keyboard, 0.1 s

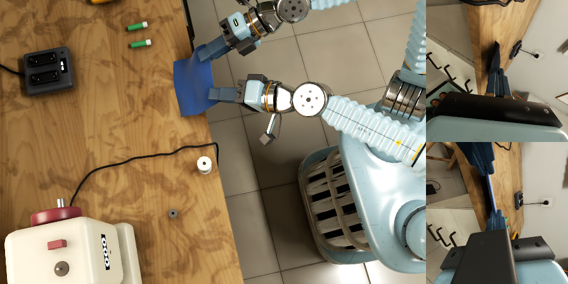R -24 857 444, -83 46 -32, -45 -88 -10, 2. L 0 857 348, -88 43 22, -46 -88 -10, 2. Camera 920, -1 96 27, 100 1 0

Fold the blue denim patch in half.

R> d3 r6 i1 l4 x2 L> d2 r7 i1 l4 x2
